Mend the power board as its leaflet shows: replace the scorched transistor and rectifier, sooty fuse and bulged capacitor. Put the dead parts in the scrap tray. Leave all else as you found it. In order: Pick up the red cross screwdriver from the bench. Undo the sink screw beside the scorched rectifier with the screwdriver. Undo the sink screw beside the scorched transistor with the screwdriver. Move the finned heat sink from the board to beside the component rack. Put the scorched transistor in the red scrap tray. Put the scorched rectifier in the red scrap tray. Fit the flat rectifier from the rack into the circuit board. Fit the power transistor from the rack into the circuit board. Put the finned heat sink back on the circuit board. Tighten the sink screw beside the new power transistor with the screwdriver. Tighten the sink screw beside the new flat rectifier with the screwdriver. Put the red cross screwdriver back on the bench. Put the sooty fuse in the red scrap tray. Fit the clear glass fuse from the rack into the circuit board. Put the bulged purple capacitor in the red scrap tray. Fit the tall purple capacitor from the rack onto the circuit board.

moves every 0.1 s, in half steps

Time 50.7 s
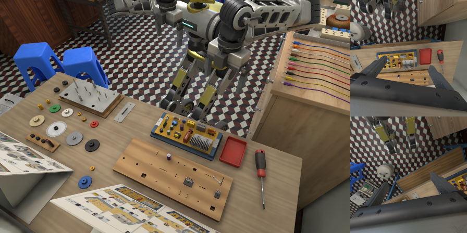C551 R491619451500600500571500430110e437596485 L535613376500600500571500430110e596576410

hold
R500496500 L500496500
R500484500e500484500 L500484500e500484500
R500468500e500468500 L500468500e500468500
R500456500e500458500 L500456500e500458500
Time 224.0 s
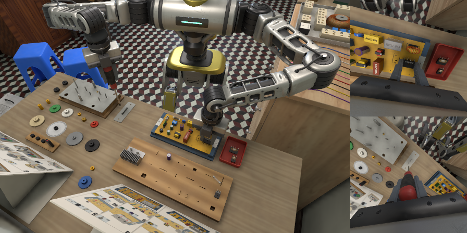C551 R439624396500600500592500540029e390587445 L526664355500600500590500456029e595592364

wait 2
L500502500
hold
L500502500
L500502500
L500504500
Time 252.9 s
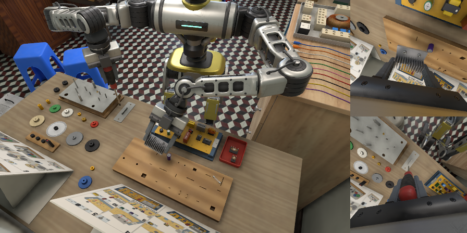C551 R439624396500600500592500540029e390590444 L481647340455579459586525455069e577595360

L557504516506500482500
L559504516506500482500
L559506516508500483500
L556504518508500481500
L557502516506500481500
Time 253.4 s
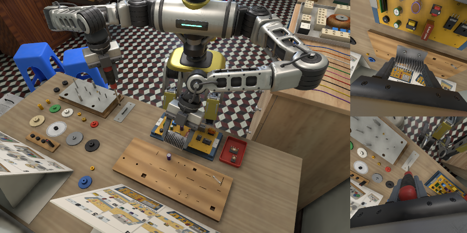C551 R439624396500600500592500540029e390589444 L497648345469588464589513456069e585590361

L557500514506500482500e525480507
Re500504498 L557502514506500482500
L555504514506500482500
L553510511506500484500
L549512511505500486500
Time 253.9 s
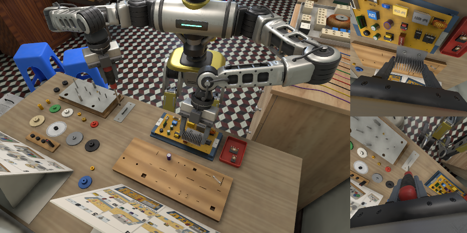C551 R439624396500600500592500540029e390590444 L512650348483593469590502456069e592587363

L543524508e525500509
L534530505
L520530504
L510526503
L502516502
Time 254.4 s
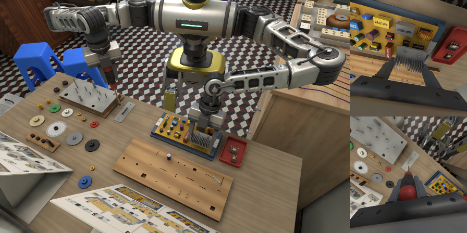C551 R439624396500600500592500540029e390590444 L519657349485594469590500456069e597589365

L500504500
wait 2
L498502500
L498504500
hold
L500502502
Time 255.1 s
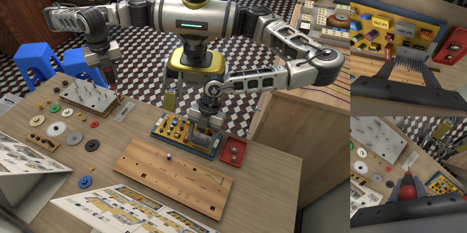C551 R439624396500600500592500540029e390590444 L518658349485594469590500456069e597590365

L500502502
hold
L500500500
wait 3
L498500500
L498502500
L498504500
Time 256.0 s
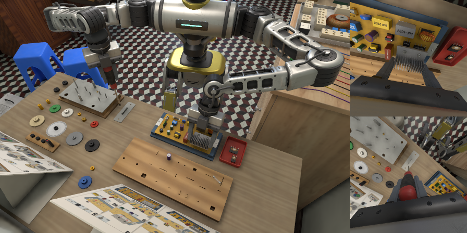C551 R439624396500600500592500540029e390590444 L518658349485594469590500456069e596590365

L500506500
L500506500
L500504500
L500504500
hold
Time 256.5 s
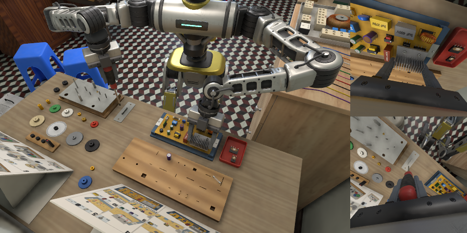C551 R439624396500600500592500540029e390590444 L518660349485594469590500456069e596591365

hold
hold
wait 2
L502500500
hold
L500502502
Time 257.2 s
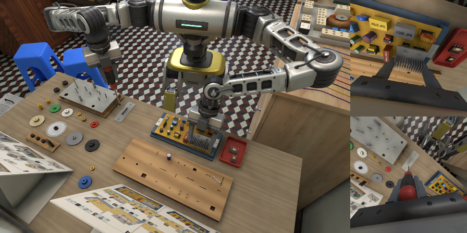C551 R439624396500600500592500540029e390590444 L518660349485594469590500456069e597591365

L500504502
L500504500
L500504500
L500506500
L500508500
L500510500
hold
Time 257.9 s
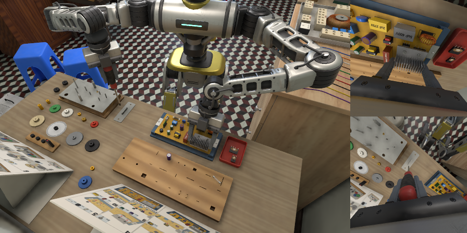C551 R439624396500600500592500540029e390590444 L518661349485594469590500456069e597592365

hold
L500506500
L500502500
hold
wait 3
L502502498
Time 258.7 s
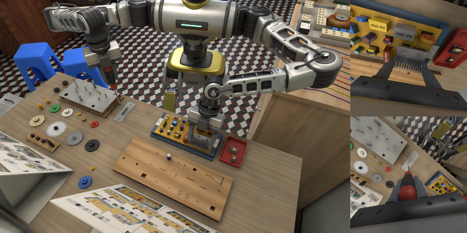C551 R439624396500600500592500540029e390590444 L518661349485594469590500456069e597592365

hold
hold
L500500500
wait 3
L498502500
L498504500
L500506500
hold
L500506498
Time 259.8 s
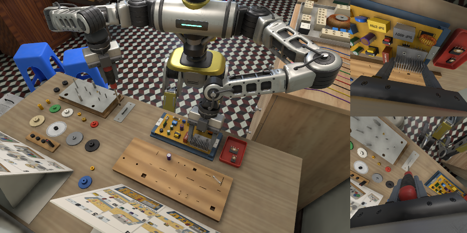C551 R439624396500600500592500540029e390590444 L518661349485594470590500456069e596592365

hold
hold
L500504500498500500514
L500502500498500500505
hold
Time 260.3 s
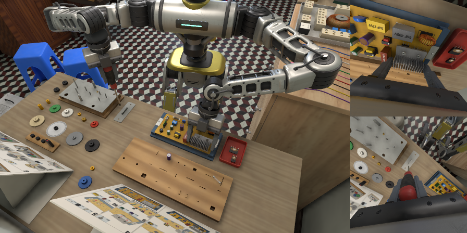C551 R439624396500600500592500540029e390590444 L518662349486594469590499456079e596592365

L500498500
L500492500
L500486498
L500478500
L500472500
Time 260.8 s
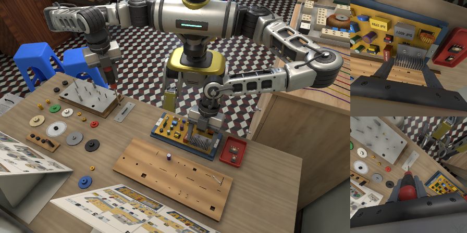C551 R439624396500600500592500540029e390590444 L518659349485594469590500456074e597591365

L500480500
L500492500
hold
hold
R513492493500498500500 L504492498500500500476
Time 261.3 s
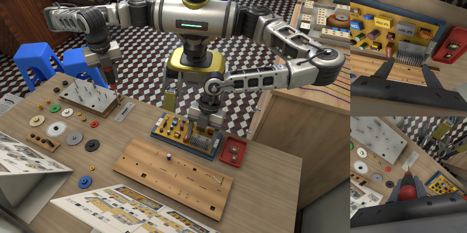C551 R439624396500600500592500540029e390590444 L518656349485594469590500456074e597590365

R527484487 L508484497502500500500e512486505
R544480478500496500500 L521482492506504503500
R557482472500492500500 L533484489510508505500
R568488469500490500500e531478429 L542488486512512505500
R570496469500488500500e535470435 L546494483514514505500
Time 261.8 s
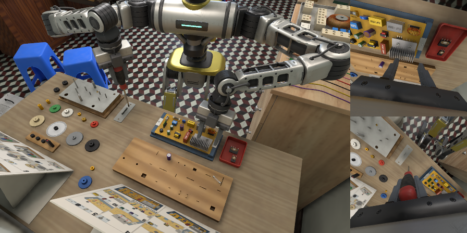C551 R452620389500600501589500545029e396587429 L525652347481595476587505451050e606588369

R570500467498488500500 L548500485516514506500
R570500467498488500500 L546500485516512506500
R570496467500488500500 L544500486516512504500
R570498469500488500500e552486441 L543506488514514503500
R570498467498488500500 L541510488514516505500
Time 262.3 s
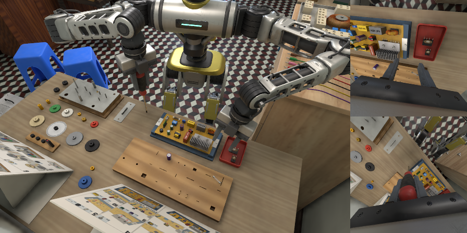C551 R471619380499600501583500555029e409582411 L537652343475596492580516442050e616590376

R570498467498488498500 L539514490514516505500
R570498469500486498500 L537516490512516503500
R570500469500486500500 L537516492512516503500
R572500469500488500500 L539516490512516505500
R572498467500488500500 L539516488512514505500
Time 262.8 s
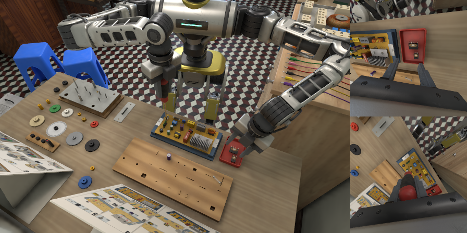C551 R490619372500600501576500565029e425581398 L548656340470595508569527433050e620593379

R570498467498488500500 L531512489510512503500
R570500467498488500500 L521508494508510503500
R570502467498488498500
R570504469500488498500 L502500498
R563512470500488500500
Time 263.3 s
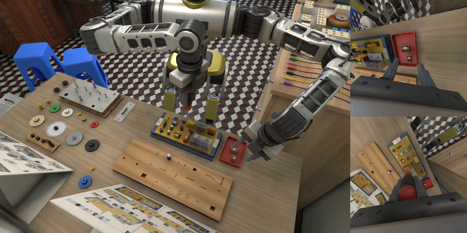C551 R509619362500600500568500573029e444580390 L552658339469594515564533430050e621594379

R555522473498490500500 L500500500
R536526482498494500500
R517526488
R507516495
R502506498
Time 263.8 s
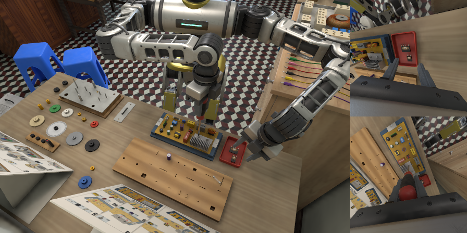C551 R518625358500600500565500576029e453582388 L552658339469594515564532430050e621594379

hold
hold
R500504502
R500508502
R502510502
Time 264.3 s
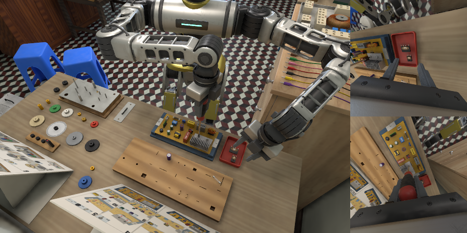C551 R518627358500600500565500576029e453583388 L552658339469594515564532430050e621594379

R502510502
R500510500
R500508500
hold
hold
R500510500500534500500
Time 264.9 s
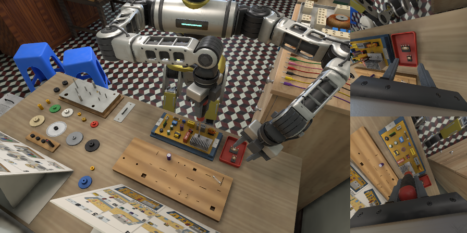C551 R518628358500600500567501574029e453583388 L552658339469594515564532430050e621594379

R500510500500570498500
R500510500502592498500e498492502
R500510500502604498500 Le500494500
R502510500500610500500
R502510502500610500500
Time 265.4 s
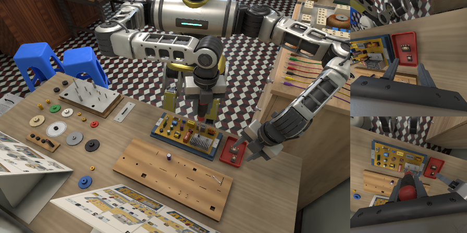C551 R518628358499600499600501493029e453580388 L552658339469594515564532430050e621593379

R500508500502610498500
R500508500502610498500
R500508502500612498500
R502510502500612500500
R502510500502610498500
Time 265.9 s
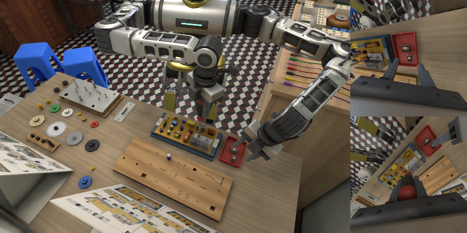C551 R518628358500600500546500411029e453578389 L552658339469594515564532430050e621594379

R502508500502610498500
R502508500500610498500
R502508500500610498500
R502508500500610498500
R504508500500612498500
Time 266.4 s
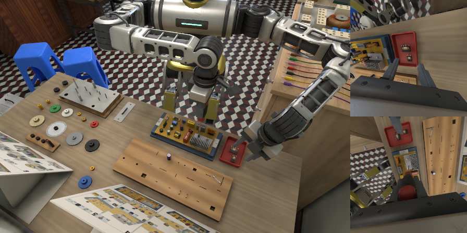C551 R518628358500600500448500414029e453576389 L552658339469594515564532430050e621594379

R504508500500612498500
R504508500500610498500
R502508500500610498500
R502508500500610498500
R502508498500610498500
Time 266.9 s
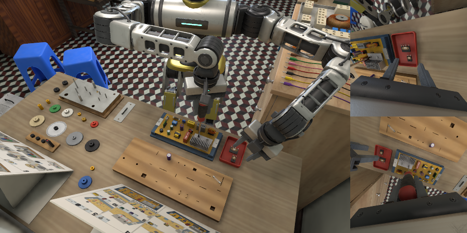C551 R518628358499600500400499500029e453572390 L552658339469594515564532430050e621594379

R502508498500610498500
R502508500500600498500
R502508500500584498500
R502508500500550498500
hold
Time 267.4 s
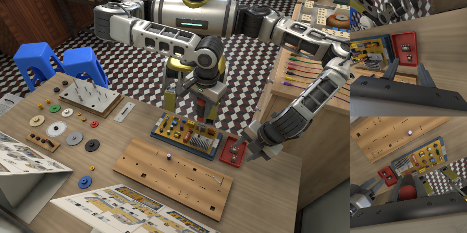C551 R518628358500600500423500564029e454569391 L552658339469594515564532430050e621594379

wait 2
R502504500
R502500500
R502496500
R502494500500494498500
R502494500500466498500
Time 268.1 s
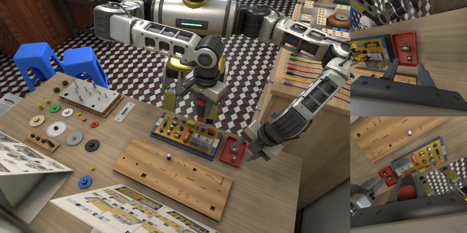C551 R518627358500600500422500563029e454569391 L552658339469594515564532430050e621594379

R502496500500434498500
R500500500500410500500
R500500500500398500500
R500500502500392500500
R498500500500392500500
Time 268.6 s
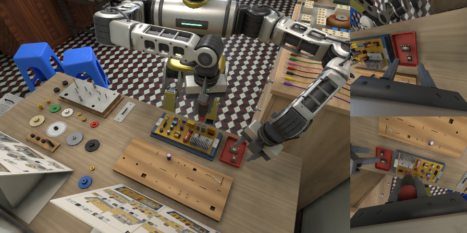C551 R518627358500600500401500486029e453573390 L552658339469594515564532430050e621594379

R498500500500392500500
R498500500498390500500
R500500500498390500500
R500500500500392500500
R500500500500390500500
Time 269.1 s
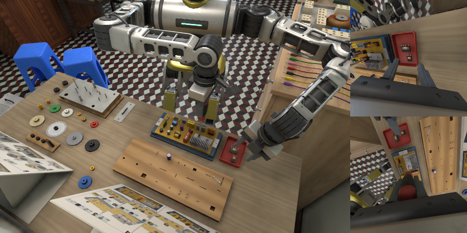C551 R518627358500600500460500408029e453576389 L552658339469594515564532430050e621594379

R500500500500390500500
R500500500500390500500
R500500502500390500500
R500500500500392500500
R498500500500392500500
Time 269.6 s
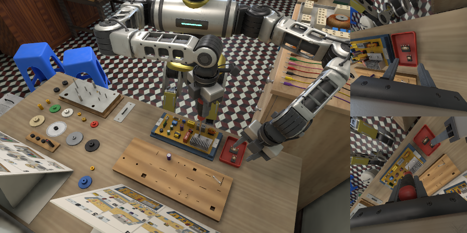C551 R518627358500600500558500418029e453579389 L552658339469594515564532430050e621594379

R500500500500390500500
R500500500500390500500
R500500500500390500500
R500500500500390500500
R500500500500390500500
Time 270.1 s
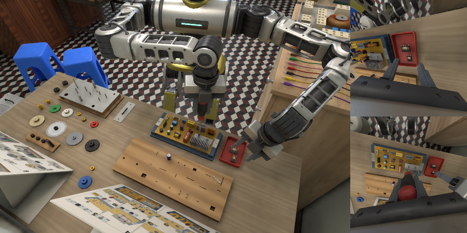C551 R518627358500600500600500507029e453582388 L552658339469594515564532430050e621594379

R500500498500394500500
R500500498500402500500
R502500500498418500500
R502502500498452500500
R500506500500482500500
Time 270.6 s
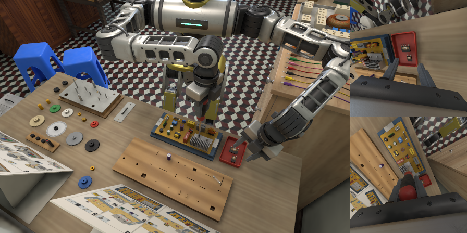C551 R518627358500600500566500575029e453583388 L552658339469594515564532430050e621594379

R500508500
R502508500
R502508500
hold
hold
R500508500500536498500
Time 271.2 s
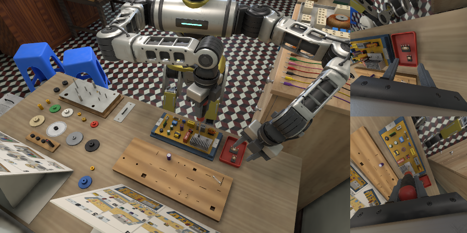C551 R518628358499600500567501575029e453583388 L552658339469594515564532430050e621594379

R500508500500572498500
R500508500500594498500
R500508500500604498500
R502508500500610498500
R502508500500612498500
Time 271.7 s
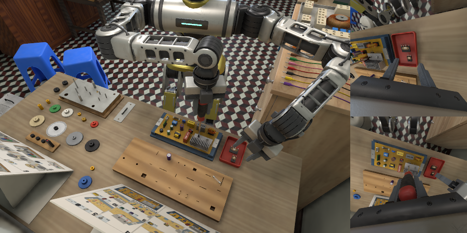C551 R518628358499600499600501493029e453582388 L552658339469594515564532430050e621594379

R502508500502612498500
R500508500500610498500
R502508500500610498500
R502508502500612498500
R502508500500612498500
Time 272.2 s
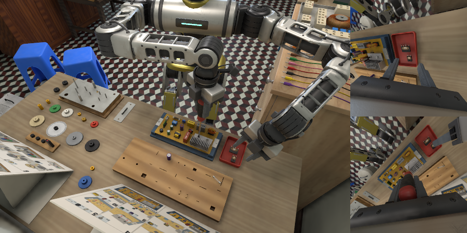C551 R518628358499600499546500411029e453580388 L552658339469594515564532430050e621594379

R502508500500612498500
R502508500500612498500
R504508500500612498500e500488502
R502506500500612498500
R502506500500612498500
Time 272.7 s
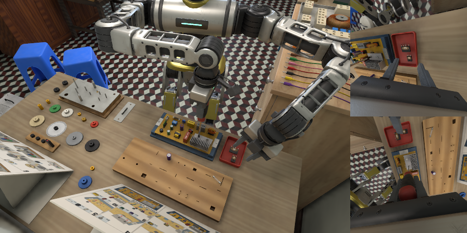C551 R518628358499600500448499415029e453577389 L552658339469594515564532430050e621594379

R502508500500610498500
R502508500500610498500
R502508500500612498500
R502508498500612498500
R502508498500612498500
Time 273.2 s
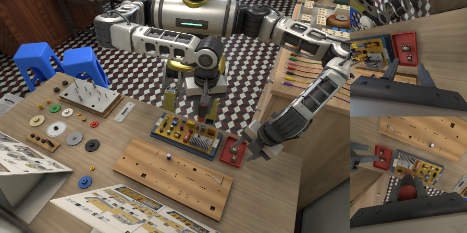C551 R518628358499600500400499500029e454574389 L552658339469594515564532430050e621594379

R502508498500610498500
R502508500498600498500
R502508500498584498500
R500508498500552498500
hold
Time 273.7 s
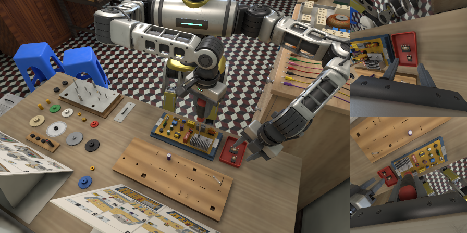C551 R518628358499600500423499564029e454572390 L552658339469594515564532430050e621594379

hold
R502508500
hold
R502502500
R502498500
R502496498
R502492498500496498500
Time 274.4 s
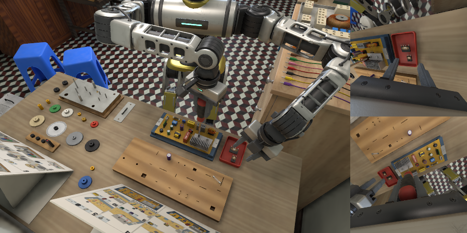C551 R518627358499600500423499564029e454572390 L552658339469594515564532430050e621594379

R502494500500466498500
R500498500498434500500
R498500500498410500500
R500500500500398500500
R500500502500392500500
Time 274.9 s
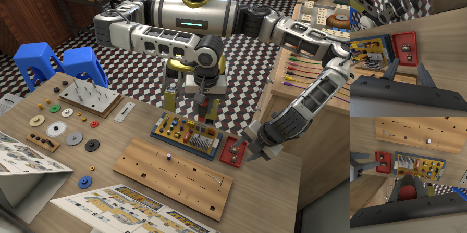C551 R518627358500600500400500497029e453574390 L552658339469594515564532430050e621594379

R500500502500390500500
R498500502500390500500
R498500502500392500500
R500500502500390500500
R500500500500390500500
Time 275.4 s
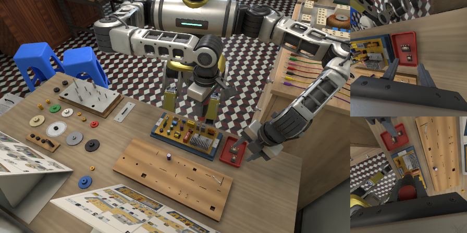C551 R518627358500600500442500418029e453577389 L552658339469594515564532430050e621594379

R500500500500390500500
R500500500500392500500
R500500500500392500500
R500498500500390500500
R500498500500390500500
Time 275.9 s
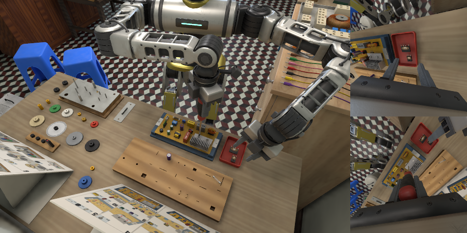C551 R518627358500600500549500413029e453580388 L552658339469594515564532430050e621594379

R500500500500390500500
R500502500500390500500
R500500498500390500500
R500500498500392500500
R500500500500392500500
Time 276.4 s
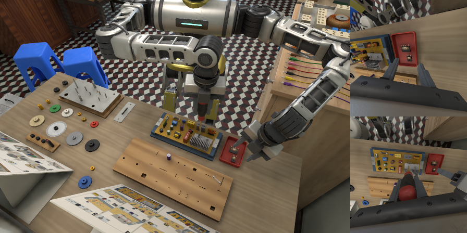C551 R518627358500600500600500496029e453582388 L552658339469594515564532430050e621594379

R500500500500390500500
R500500500500392500500
R500500500500402500500
R500500500500418500500
R500502500500450500500
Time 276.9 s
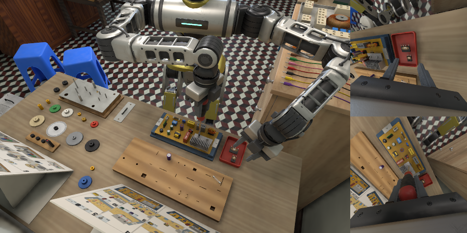C551 R518627358500600500567500574029e453583388 L552658339469594515564532430050e621594379

R500506500
R500510500
R502510500500500500500
hold
hold
hold
